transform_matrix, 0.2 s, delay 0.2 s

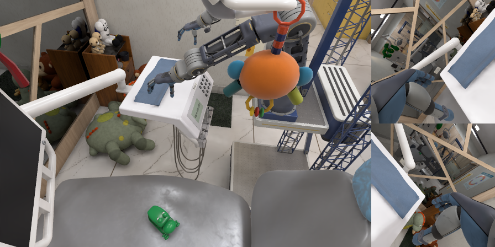R 686 -133 1139, 18 -2 -98, 98 -7 18, 75, tips 12 -4 104, 18 83 105, 4 83 105, -11 83 102. L 719 308 1140, 18 -1 -98, -98 8 -18, 74, tips 13 4 105, 17 -83 105, 3 -82 105, -10 -83 102. Camera 502 1034 1752, 11 -68 -73, -99 -17 0
right matrix: 0.076 0.981 0.177 0.686 0.997 -0.074 -0.018 -0.133 -0.005 0.178 -0.984 1.139; gripper: 0.075; thumb: 0.012 -0.004 0.104; index: 0.018 0.083 0.105; middle: 0.004 0.083 0.105; ring: -0.011 0.083 0.102
left matrix: -0.077 -0.981 0.178 0.719 -0.997 0.077 -0.006 0.308 -0.007 -0.178 -0.984 1.140; gripper: 0.074; thumb: 0.013 0.004 0.105; index: 0.017 -0.083 0.105; middle: 0.003 -0.082 0.105; ring: -0.010 -0.083 0.102

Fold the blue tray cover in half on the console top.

done
